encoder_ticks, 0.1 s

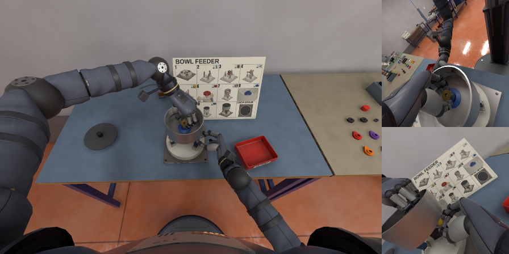R joints -13 16 -26 111 -15 -17 103, 468 -39 106, 46 83 -31, 88 -48 0, 15, tips 15 31 124, 23 60 125, 6 61 125, -10 43 56, -22 42 50. L joints 80 23 -95 76 120 -68 -79, 503 27 167, 0 1 -100, 53 85 1, 21, tips 14 -29 124, 24 -66 125, 6 -65 125, -10 -40 62, -21 -40 56. Torso joints 799. Base. Head 0 55. Camera 122 0 680, 57 0 -82, 0 -100 0
1898,2232,1747,3307,1874,1851,3223,15,15,31,124,23,60,125,6,61,125,-10,43,56,-22,42,50,2960,2315,963,2915,3411,1270,1153,21,14,-29,124,24,-66,125,6,-65,125,-10,-40,62,-21,-40,56,799,0,0,2048,2047,2673

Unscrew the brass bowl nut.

1900,2231,1746,3305,1875,1849,3223,0,16,43,121,22,56,123,6,53,121,-10,43,56,-22,42,51,2988,2393,910,3050,3343,1478,1440,6,18,-50,117,23,-54,122,6,-54,121,-10,-40,59,-21,-40,54,799,0,0,2048,2047,2673
